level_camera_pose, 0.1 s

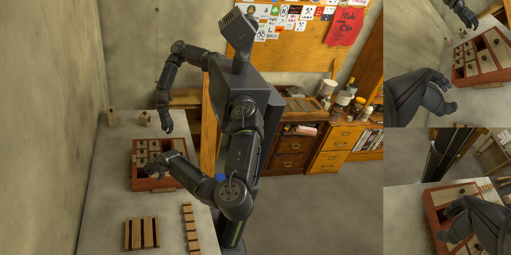R -65 911 1156, -22 94 25, 63 33 -70, 33, tips 12 17 104, 20 63 105, 5 63 105, -9 34 55, -18 33 50. L -75 839 743, -1 100 0, 66 1 -75, 30, tips 12 -18 104, 20 -60 105, 5 -61 105, -9 -34 56, -18 -33 50. Base. Camera 1068, 5 61 79, 100 -9 0
R484728539478594525563533430033t500500500i500500500m500500500r500500500l500500500 L481710436499600500566501425030t500500500i500500500m500500500r500500500l500500500 B500500500

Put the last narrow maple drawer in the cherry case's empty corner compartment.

R480728545488594532535534413034r500500499
